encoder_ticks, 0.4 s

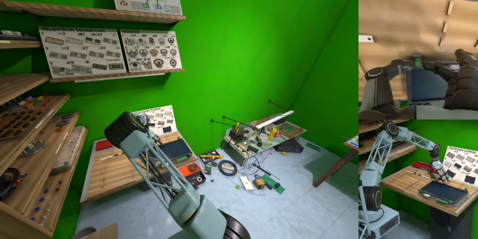R joints -32 57 -41 80 34 57 76, 846 88 64, 0 -9 -100, 0 -100 9, 20, tips 0 -22 158, 30 97 175, 0 21 160, -30 96 175. Torso joints 506. Base. Camera 22 167 839, 77 -34 -54, -40 -91 0
1687,2692,1587,2953,2433,2695,2912,20,0,-22,158,30,97,175,0,21,160,-30,96,175,506,0,0,2048

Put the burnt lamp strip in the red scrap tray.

1686,2688,1585,2952,2431,2698,2913,20,0,-23,158,30,123,159,0,21,160,-30,120,161,507,0,0,2048
